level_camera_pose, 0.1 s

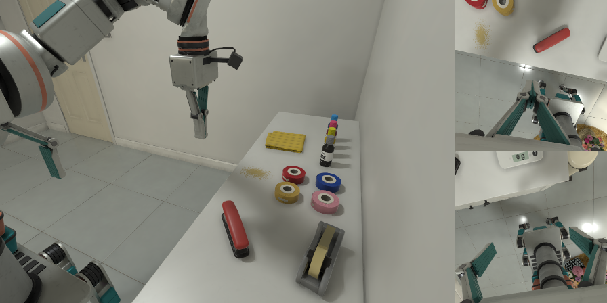R -330 232 263, 0 100 0, -42 0 -91, 144. L -72 244 525, -1 100 1, -42 1 -91, 0. Camera 494, -1 50 87, 100 3 0
R417558316500600500458500409144 L482561381499600501458501409000

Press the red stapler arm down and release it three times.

L492573373500600500458500409000
